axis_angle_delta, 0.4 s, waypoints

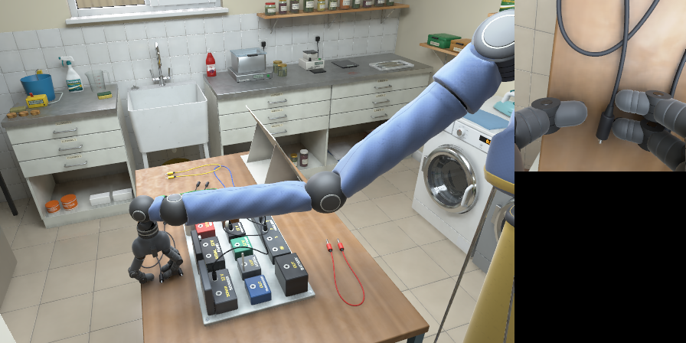R 838 -781 2, 0 0 -100, -98 21 0, 25, tips 0 -24 158, 15 23 160, -15 23 160. Base. Camera 1113 112 871, -53 -69 -50, -78 62 -3

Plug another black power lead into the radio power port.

position: 0.0 0.0 -0.2; rotation: 0.31 -0.91 0.28 0.1; gripper: 1.2; thumb: 0.0 0.6 0.0; index: 0.0 -0.7 0.0; middle: 0.0 -0.7 0.0
base: 0.0 0.0 0.0
